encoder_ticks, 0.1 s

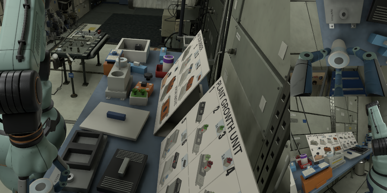R joints 103 32 88 13 63 -42, -124 -537 96, 0 -1 -100, 39 -92 1, 46, tips 0 -31 146, 27 16 146, -27 15 146. Torso joints 145. Base. Camera -132 -975 573, 45 74 -51, 87 -50 3
3217,2413,3052,2195,2759,1573,46,0,-31,146,27,16,146,-27,15,146,145,0,0,2048

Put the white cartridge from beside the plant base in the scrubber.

3224,2385,3012,2188,2826,1582,31,0,-13,139,4,3,135,-4,3,136,145,0,0,2048
